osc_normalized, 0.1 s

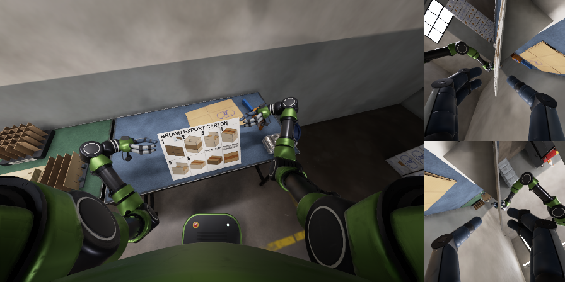R 613 -176 229, -37 90 -22, -84 -22 50, 44, tips 0 -31 145, 12 30 147, -12 30 147. L 462 288 229, 12 -97 -22, 84 22 -50, 43, tips 0 31 145, 12 -30 146, -12 -30 147. Base. Head 0 57. Camera 104 0 820, 54 0 -84, 0 -100 0

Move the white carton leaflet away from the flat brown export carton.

[0.000, 0.000, 0.000, 0.000, 0.000, 0.000, 0.30, 0.000, 0.000, 0.000, 0.000, 0.000, 0.000, 0.000, 0.000, 0.000, 0.006, 0.000, -0.002, 0.000, 0.000, 0.000, 0.31, 0.000, 0.000, 0.000, 0.000, 0.000, 0.000, 0.000, 0.000, 0.000, 0.000, 0.000, 0.000, 0.000, 0.000]
